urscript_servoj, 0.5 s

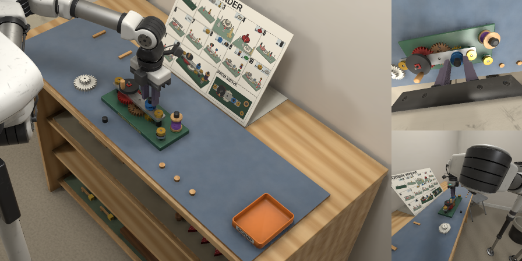R joints -56 106 87 122 75 84 114, 641 -46 103, 0 0 -100, 0 -100 0, 28. Torso joints 594. Base. Camera -184 -929 1235, 53 45 -72, 69 -72 5
servoj([-0.9770, 1.8424, 1.5174, 2.1329, 1.3136, 1.4731, 1.9891])
rq_move(190)
set_torso([0.594])
set_base([0.000, 0.000, 0.0000])

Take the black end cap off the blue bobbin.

servoj([-0.9761, 1.8417, 1.5189, 2.1364, 1.3153, 1.4713, 1.9854])
rq_move(233)
